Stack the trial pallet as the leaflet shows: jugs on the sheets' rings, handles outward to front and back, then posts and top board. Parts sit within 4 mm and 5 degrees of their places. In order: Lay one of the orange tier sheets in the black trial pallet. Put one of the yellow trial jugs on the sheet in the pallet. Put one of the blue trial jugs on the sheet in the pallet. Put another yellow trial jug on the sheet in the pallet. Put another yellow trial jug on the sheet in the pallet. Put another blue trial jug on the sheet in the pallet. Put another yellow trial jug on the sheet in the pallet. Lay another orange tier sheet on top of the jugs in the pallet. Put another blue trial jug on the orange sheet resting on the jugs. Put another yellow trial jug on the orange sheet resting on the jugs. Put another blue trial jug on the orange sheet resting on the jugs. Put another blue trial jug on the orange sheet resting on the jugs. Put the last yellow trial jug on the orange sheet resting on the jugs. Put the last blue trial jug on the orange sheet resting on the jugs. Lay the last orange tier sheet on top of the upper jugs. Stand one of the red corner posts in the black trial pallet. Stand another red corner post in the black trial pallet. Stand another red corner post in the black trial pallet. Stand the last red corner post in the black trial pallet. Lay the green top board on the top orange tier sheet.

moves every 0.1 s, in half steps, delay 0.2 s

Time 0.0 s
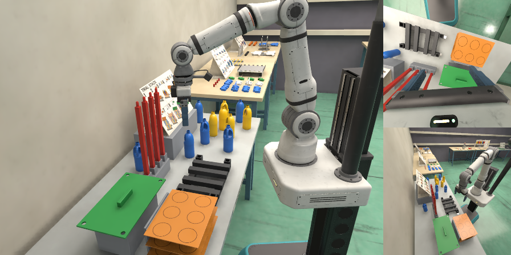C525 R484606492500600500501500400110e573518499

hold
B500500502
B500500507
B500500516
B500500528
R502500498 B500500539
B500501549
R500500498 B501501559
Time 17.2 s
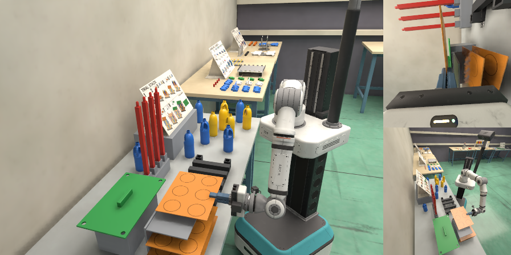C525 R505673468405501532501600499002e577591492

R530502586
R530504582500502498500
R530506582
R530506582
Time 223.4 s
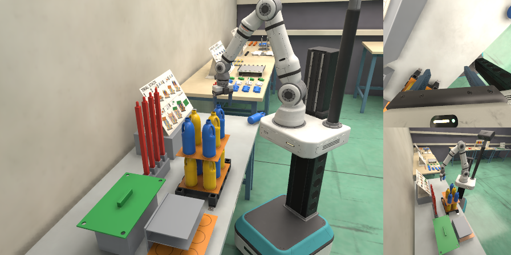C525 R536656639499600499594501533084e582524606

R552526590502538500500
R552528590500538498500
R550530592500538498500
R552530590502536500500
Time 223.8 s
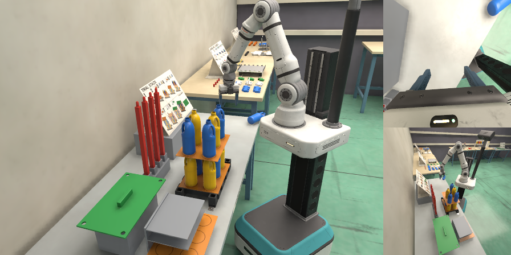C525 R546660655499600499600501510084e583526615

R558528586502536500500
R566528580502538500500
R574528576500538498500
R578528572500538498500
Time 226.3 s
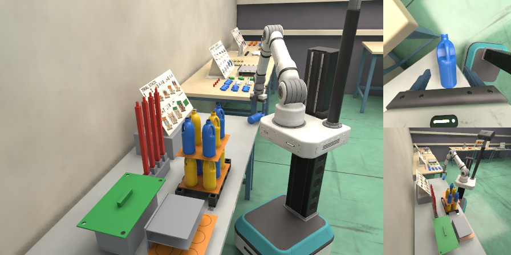C525 R603698716500600500566500425084e607562666

R500542500
R500544500
R502542500
R502538500
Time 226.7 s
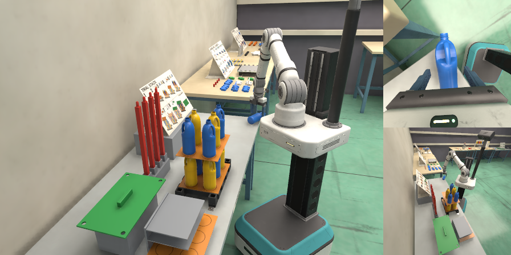C525 R603706716500600499566500425084e607568670

R500528500
R500518500
hold
R500502500
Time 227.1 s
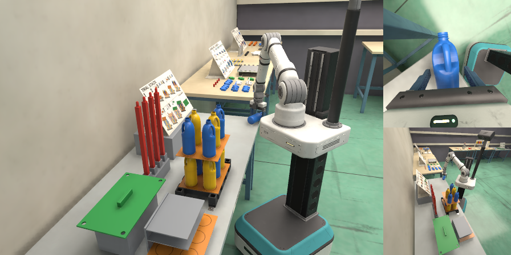C525 R603713716500600499566500425084e607573672

hold
R500500500500500500493
hold
R500500500500500500493
hold
R500500500500500500493
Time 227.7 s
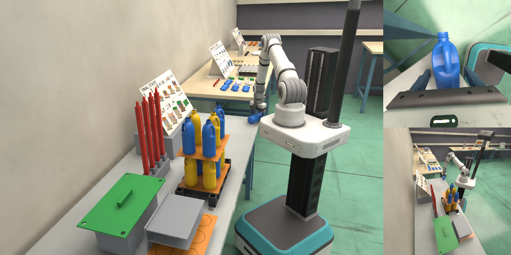C525 R603714716500600500566500425084e607573673

hold
R500498500500500500493
hold
R498500498500500500493
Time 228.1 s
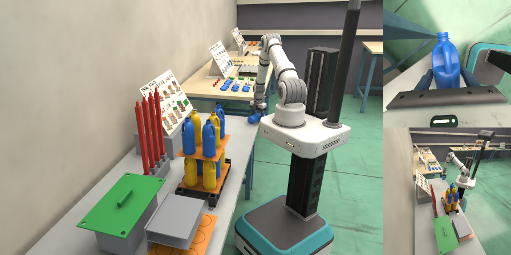C525 R603714716499600500566500425066e607573673

R500500498
R500500500500500500493
hold
hold
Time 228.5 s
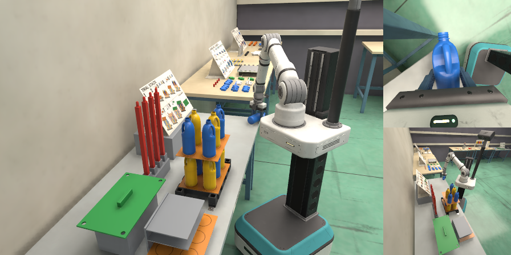C525 R603714716499600500566500425058e607573672

R500500500500500500493
hold
R500500500500500500493
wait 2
R500494498
R500486498
R500474500
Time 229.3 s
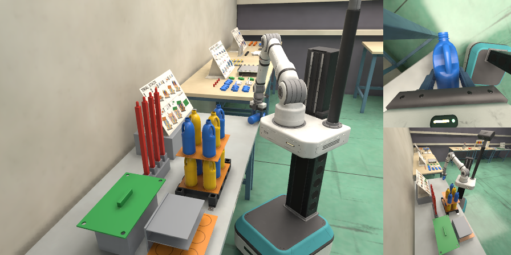C525 R603713716500600499566500425054e607573672

R498466500
R498454500
R498448500
R500450502
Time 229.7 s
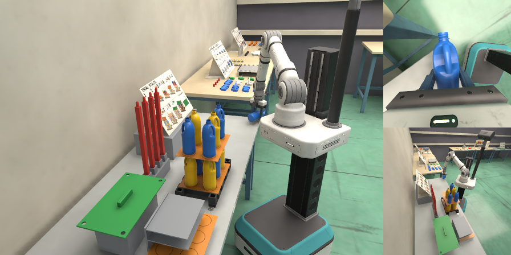C525 R603707716500600500566500425054e607567670

R500462500
R500474500
R500482500
hold
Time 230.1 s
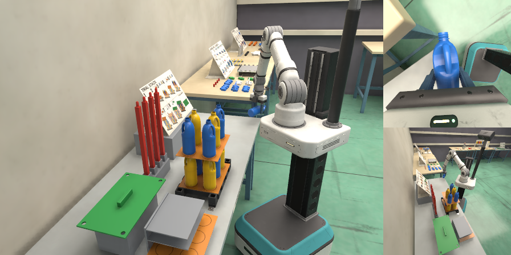C525 R603698716499600500566500425054e607561666

hold
hold
R496500496498500498500
R490502490496500496500
R484504482492502496500
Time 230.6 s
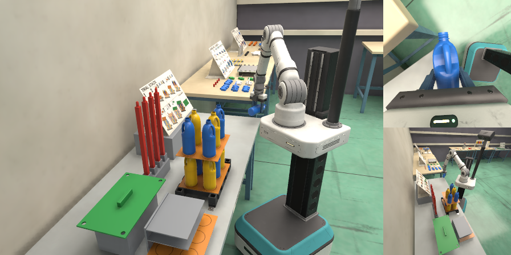C525 R603697716500600499566500425054e607561665

R478504474490502494500
R474504468486502490500
R472504460482502488500
R470504454480504484500
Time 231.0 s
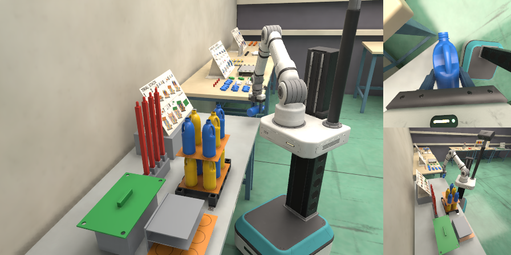C525 R600698712503600494565493425054e602561666

R468502450480504480500
R470500450482504476500
R476498452484504474500
R482496454486504472500
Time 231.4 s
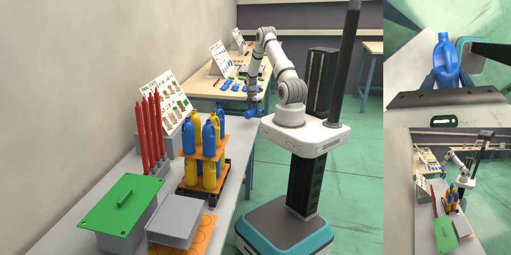C525 R594699703513597481562477425054e596563666

R486494458490502472500
R486494462492502470500
R488492466494502470500
R490490470498500470500
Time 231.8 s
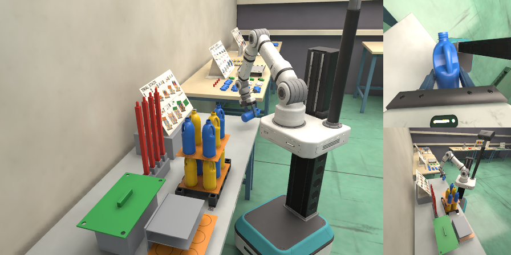C525 R590698693534590472553457427054e584566664

R490490472500500470500
R492492476502500470500
R494492480504498470500
R494490484506498470500
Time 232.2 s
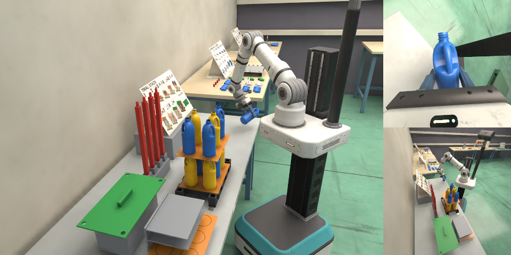C525 R588696687552580470541446427054e575569662

R494490484508496470500
R492490488510496472500
R492490490512496474500
R492490492514496474500
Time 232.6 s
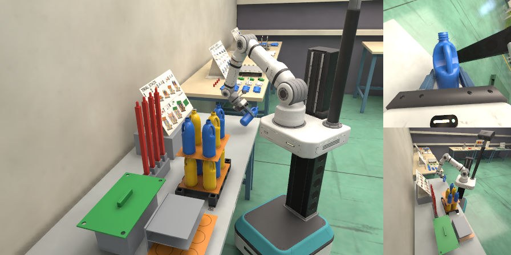C525 R586695683568569475531442425054e567572660

R490490494514494474500
R488490496516492474500
R488490498518492476500
R488490498518492476500
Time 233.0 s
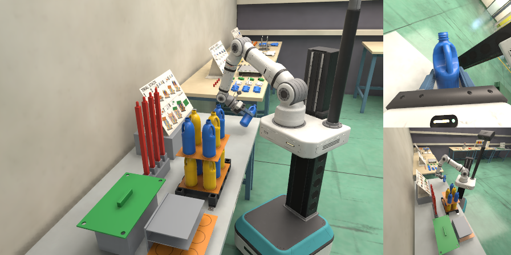C525 R585693682579558483524444421054e561575658

R486490500518492478500
R484492500520490480500
R482492502522490480500
R482492502522490482500
